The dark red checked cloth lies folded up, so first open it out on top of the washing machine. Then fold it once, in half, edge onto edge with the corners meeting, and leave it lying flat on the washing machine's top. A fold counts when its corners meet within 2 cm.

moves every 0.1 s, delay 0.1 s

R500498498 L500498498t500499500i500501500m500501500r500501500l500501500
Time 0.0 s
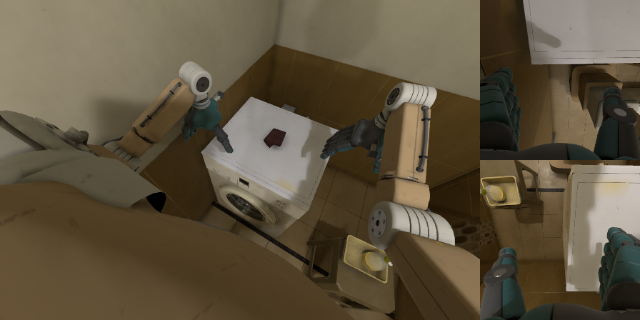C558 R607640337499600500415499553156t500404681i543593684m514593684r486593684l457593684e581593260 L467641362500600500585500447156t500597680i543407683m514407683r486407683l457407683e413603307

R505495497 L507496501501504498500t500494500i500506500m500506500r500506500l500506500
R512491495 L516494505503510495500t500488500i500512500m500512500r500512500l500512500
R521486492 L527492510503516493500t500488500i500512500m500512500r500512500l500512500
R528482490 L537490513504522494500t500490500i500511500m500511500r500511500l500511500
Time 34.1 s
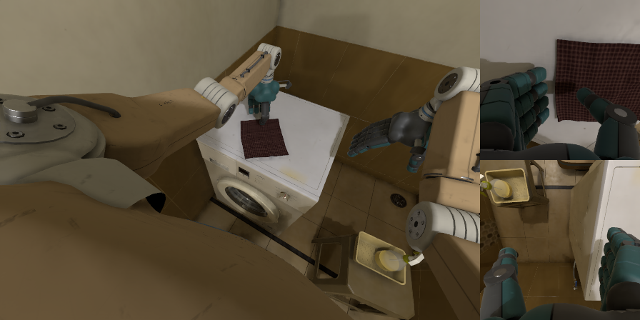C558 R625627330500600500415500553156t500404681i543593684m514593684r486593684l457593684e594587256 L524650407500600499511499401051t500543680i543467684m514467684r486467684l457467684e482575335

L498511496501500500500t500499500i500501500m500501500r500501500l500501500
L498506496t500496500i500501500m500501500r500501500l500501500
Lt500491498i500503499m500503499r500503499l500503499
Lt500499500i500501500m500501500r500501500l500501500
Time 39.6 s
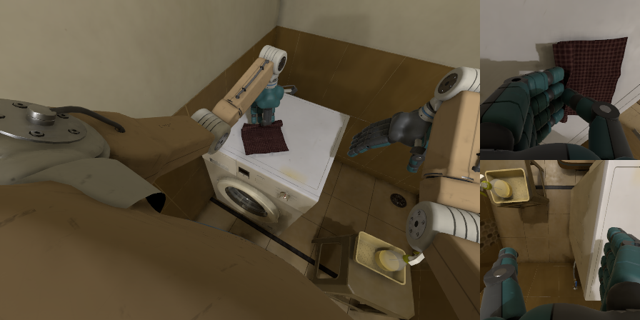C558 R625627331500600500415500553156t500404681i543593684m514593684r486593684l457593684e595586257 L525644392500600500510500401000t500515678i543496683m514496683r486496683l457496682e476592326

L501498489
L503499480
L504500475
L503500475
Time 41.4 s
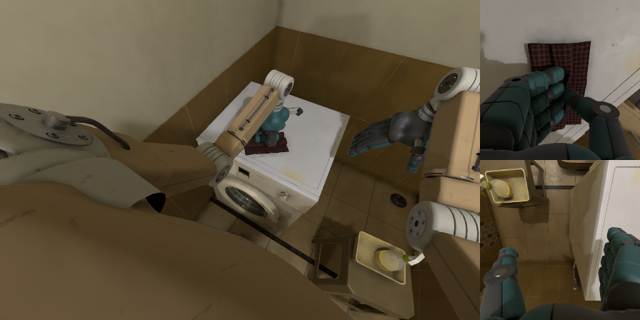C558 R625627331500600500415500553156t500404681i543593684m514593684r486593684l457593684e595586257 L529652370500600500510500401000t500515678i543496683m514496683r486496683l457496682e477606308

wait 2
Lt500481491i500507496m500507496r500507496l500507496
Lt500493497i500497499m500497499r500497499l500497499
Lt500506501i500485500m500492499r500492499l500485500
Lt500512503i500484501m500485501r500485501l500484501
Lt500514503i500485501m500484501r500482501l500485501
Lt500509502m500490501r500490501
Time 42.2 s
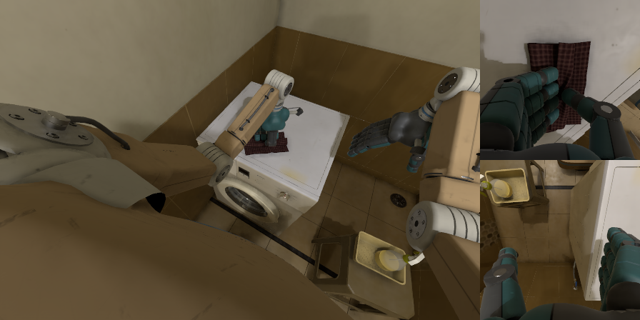C558 R625627331500600500415500553156t500404681i543593684m514593684r486593684l457593684e595586257 L529652370500600500510500401010t500519679i543484683m514484683r486484683l457484683e477606308

hold
Lm500499500r500499500
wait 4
L500498494499499500500t500507500i500494500m500494500r500494500l500494500
L501498488498499499500t500512500i500488500m500488500r500488500l500488500
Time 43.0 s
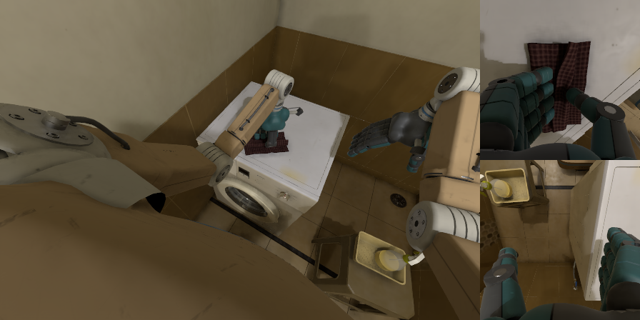C558 R625627331500600500415500553156t500404681i543593684m514593684r486593684l457593684e595586257 L529652370500600500510500401023t500526680i543477683m514477683r486477683l457477683e477606308

L501497485497500499500t500513500i500488500m500488500r500488500l500488500
L501497485t500509500
L500498486499500499500
L500498486500500498500
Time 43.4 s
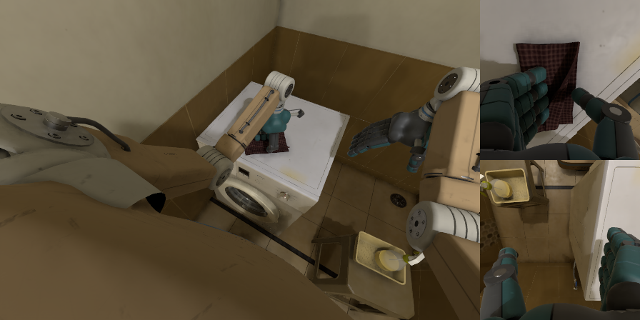C558 R625627331500600500415500553156t500404681i543593684m514593684r486593684l457593684e595586257 L530651365501600497511497401045t500536680i543465683m514465683r486465683l457465683e478607306

L501498485501500497500
L500498485502500497500
L500498485503500498500
L501498485503500498500
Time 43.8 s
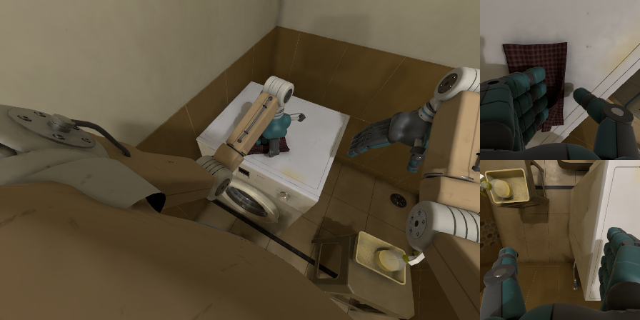C558 R625627331500600500415500553156t500404681i543593684m514593684r486593684l457593684e595586257 L530651358505600500511499401049t500539680i543464683m514464683r486464683l457464683e477612297

L501498485502500498500
L500498487502500499500
L499498492
hold
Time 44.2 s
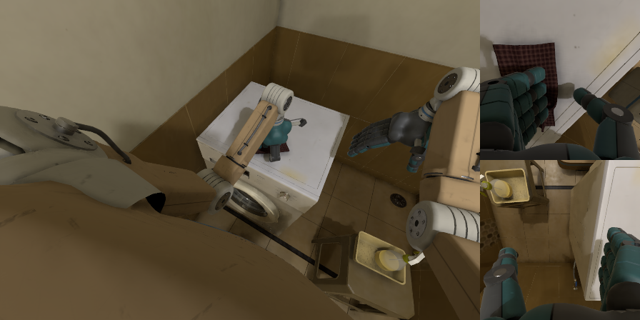C558 R625627331500600500415500553156t500404681i543593684m514593684r486593684l457593684e595586257 L531651353508600503511502401049t500539680i543464683m514464683r486464683l457464683e478615291

hold
hold
hold
R498496498 L499496499
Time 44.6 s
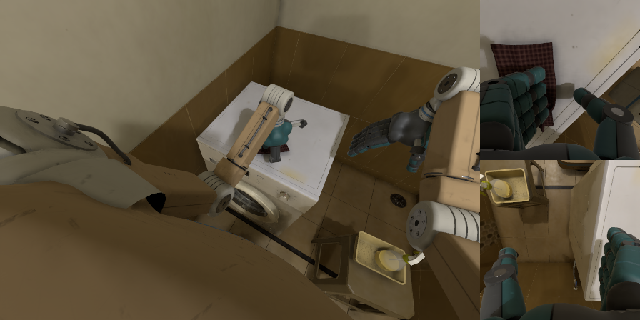C558 R625627331500600500415500553156t500404681i543593684m514593684r486593684l457593684e595586257 L531651353507600503511502401049t500539680i543464683m514464683r486464683l457464683e478615290

R499489498e500487504 L499490499e500489505
R499481499e500477504 L499482499e500480505
R499474499e501472505 L500475499e500476506
R498474499e501473505 L499474499e501477507
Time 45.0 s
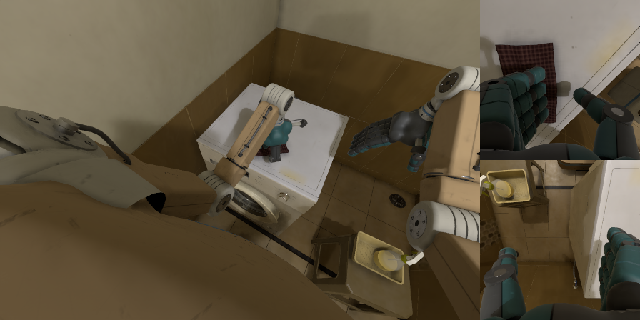C558 R625627331500600500415500553156t500404681i543593684m514593684r486593684l457593684e595586257 L531650353507600503511502401049t500539680i543464683m514464683r486464683l457464683e478615290

R499476499e501474504 L499476499e500478506
R499479499e500475504 L499479499e500478505
R499481498e500476503 L499481499e500478505
R499485499e499477503 L499486499e499479503
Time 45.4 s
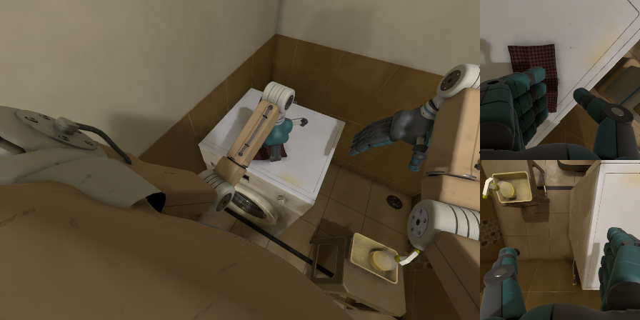C558 R625626331500600500415500553156t500404681i543593684m514593684r486593684l457593684e595586258 L531649353507600503511502401049t500539680i543464683m514464683r486464683l457464683e478614291

L499494499
R498498499
hold
hold
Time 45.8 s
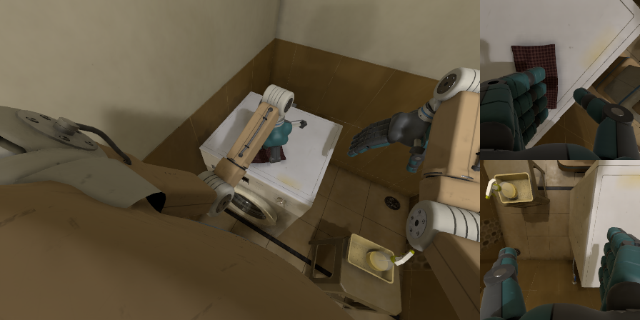C558 R625628331500600500415500553156t500404681i543593684m514593684r486593684l457593684e595586258 L531651353507600503511502401049t500539680i543464683m514464683r486464683l457464683e478615290

hold
L502491509501500499500t500504500i500496500m500496500r500496500l500496500
L506485521t500510500i500490500m500490500r500490500l500490500
L509479533500501502500t500515500i500486500m500486500r500486500l500486500
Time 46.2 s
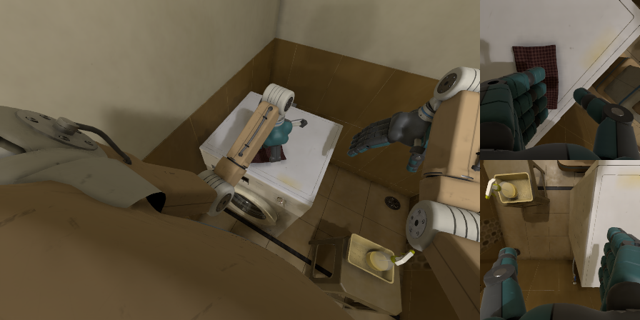C558 R625627331500600500415500553156t500404681i543593684m514593684r486593684l457593684e594586258 L532650354508600504511503401050t500539680i543463683m514463683r486463683l457463683e478614292

L510475540498501504500t500519500i500483500m500483500r500483500l500483500
L511473542498500504500t500520500i500482500m500482500r500482500l500482500
L510474538498500503500t500521500i500481500m500481500r500481500l500481500
L508479528499500502500t500521500i500481500m500481500r500481500l500481500
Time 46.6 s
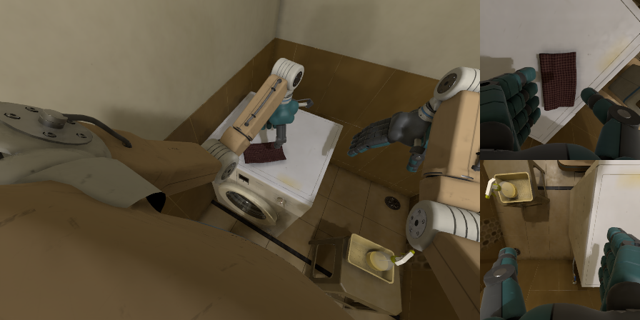C558 R625628331500600500415500553156t500404681i543593684m514593684r486593684l457593684e594586257 L537641371503600501510501401085t500556681i543445683m514445683r486445683l457445683e482601312

L504485518t500521500i500483500m500483500r500483500l500483500
L501492508t500519500i500482500m500482500r500482500l500482500
L500496501t500519500i500487501m500487501r500487501l500487501
Lt500515501i500489501m500489501r500489501l500489501
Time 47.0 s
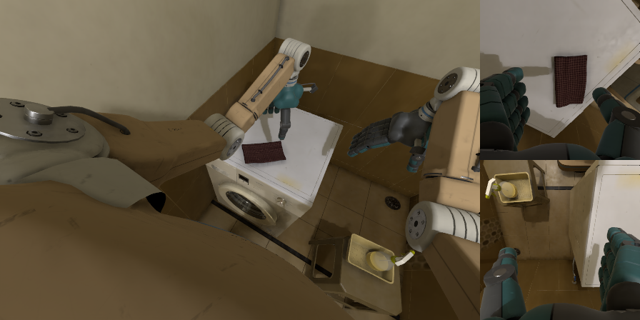C558 R625627331500600500415500553156t500404681i543593684m514593684r486593684l457593684e594587257 L539635380500600499510499401129t500578681i543423684m514423684r486423684l457423684e485591321

hold
Lt500508499i500492499m500492499r500492499l500492499
hold
hold
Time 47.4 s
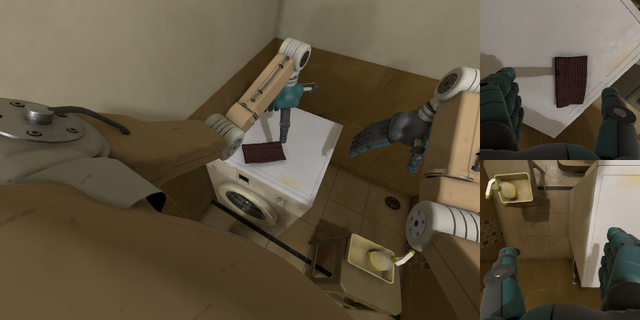C558 R625627331500600500415500553156t500404681i543593684m514593684r486593684l457593684e594586257 L539634380501600500510500401156t500594682i543411684m514411684r486411684l457411684e485592321

hold
hold
hold
hold
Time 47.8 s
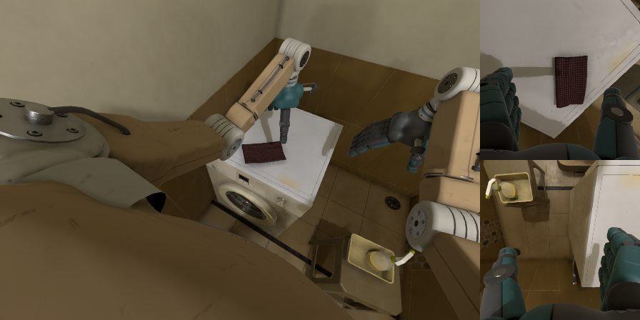C558 R625627331500600500415500553156t500404681i543593684m514593684r486593684l457593684e594586257 L539634380501600500510500401156t500597680i543407683m514407683r486407683l457407683e485592321

hold
hold
hold
hold
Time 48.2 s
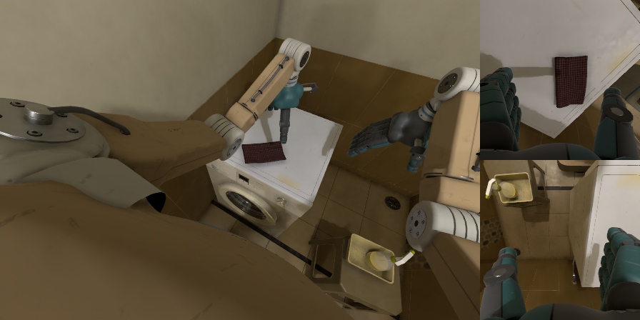C558 R625627331500600500415500553156t500404681i543593684m514593684r486593684l457593684e594586257 L539635380501600500510500401156t500597680i543407683m514407683r486407683l457407683e485592321

done
